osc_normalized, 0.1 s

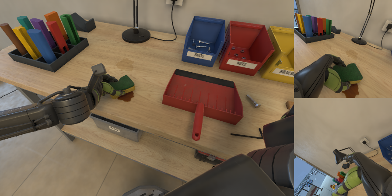R 390 -202 416, 66 75 -4, 75 -66 -3, 96, tips 15 -12 123, 21 106 124, 4 106 125, -13 107 122, -28 104 102. L 478 -84 22, 18 -71 -67, -98 -20 -5, 45, tips 15 -16 125, 24 -75 126, 7 -76 126, -10 -41 65, -22 -40 58. Camera 93 -32 394, 59 -27 -76, -41 -91 0

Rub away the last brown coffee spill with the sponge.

[-0.002, -0.002, 0.000, 0.000, 0.000, 0.000, -1.00, 0.000, 0.000, 0.000, 0.000, 0.000, 0.000, 0.000, 0.000, 0.000, 0.000, 0.000, 0.000, 0.000, 0.000, 0.000, -0.112, -0.023, 0.001, 0.000, 0.000, 0.000, 0.38, 0.000, 0.000, 0.000, 0.000, 0.000, 0.000, 0.000, 0.000, 0.000, 0.000, 0.000, 0.000, 0.000, 0.000, 0.000]
